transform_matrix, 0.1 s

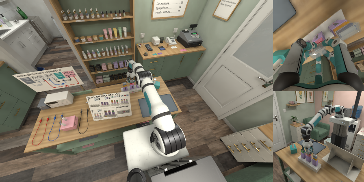R 777 36 184, -7 0 -100, 100 6 -7, 24, tips 0 -20 144, 27 -8 147, 12 16 144, -12 16 144, -29 -8 147. Base. Head -14 53. Camera 17 169 1002, 58 -15 -80, -25 -97 0
matrix: -0.060 0.996 -0.073 0.777 0.998 0.059 -0.003 0.036 0.001 -0.073 -0.997 0.184; gripper: 0.024; thumb: 0.000 -0.020 0.144; index: 0.027 -0.008 0.147; middle: 0.012 0.016 0.144; ring: -0.012 0.016 0.144; little: -0.029 -0.008 0.147
base: 0.000 0.000 0.000
head: -0.249 0.920

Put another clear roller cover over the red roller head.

matrix: -0.059 0.996 -0.073 0.777 0.998 0.059 -0.003 0.037 0.001 -0.073 -0.997 0.183; gripper: 0.009; thumb: 0.000 -0.018 0.143; index: 0.011 -0.005 0.140; middle: 0.011 0.012 0.142; ring: -0.011 0.013 0.142; little: -0.012 -0.006 0.140
